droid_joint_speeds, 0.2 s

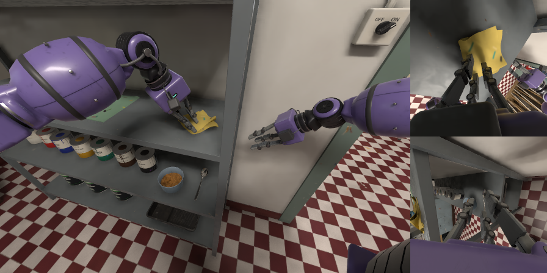R joints 120 128 -115 113 141 -23 -150, 531 -449 837, 62 36 -69, -60 -35 -72, 22. L joints 120 34 -60 84 -90 77 -100, 617 -211 950, 5 -47 -88, 8 -88 47, 14. Torso joints 294. Camera 213 -42 1231, 68 -38 -62, -48 -87 0

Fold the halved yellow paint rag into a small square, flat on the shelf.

[0.00, 0.00, 0.00, 0.00, 0.00, 0.00, 0.00, 0.83, 0.00, 0.00, 0.00, 0.00, 0.00, 0.00, 0.00, 0.88, 0.000]
